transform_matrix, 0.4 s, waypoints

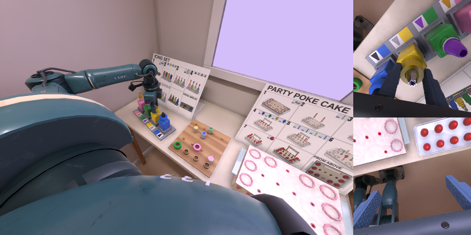R 300 -361 293, 0 0 -100, 0 -100 0, 110. L 389 425 122, 1 0 -100, 85 52 1, 36. Base. Head 38 46. Camera 92 49 534, 55 43 -72, 62 -79 0
right matrix: 1.000 0.000 0.000 0.300 0.000 -1.000 0.000 -0.361 0.000 0.000 -1.000 0.293; gripper: 0.110
left matrix: -0.523 0.852 0.007 0.389 0.852 0.523 0.000 0.425 -0.003 0.006 -1.000 0.122; gripper: 0.036
base: 0.000 0.000 0.000
head: 0.664 0.804

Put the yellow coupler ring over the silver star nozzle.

left matrix: 0.186 0.982 0.001 0.391 0.982 -0.186 -0.005 0.425 -0.005 0.001 -1.000 0.120; gripper: 0.032
head: 0.662 0.804
